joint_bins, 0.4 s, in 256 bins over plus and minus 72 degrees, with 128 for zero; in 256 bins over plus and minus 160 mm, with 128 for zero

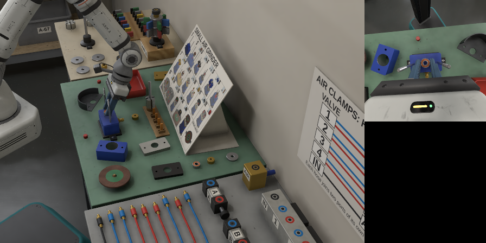R joints 40 32 117 -5 56 -6, 339 -255 87, -36 20 -91, 49 87 0, 25. Torso joints 544. Base. Camera -528 -1378 1128, 59 52 -62, 67 -74 1

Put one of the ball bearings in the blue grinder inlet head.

128 128 128 128 128 128 31 128 128 128 128
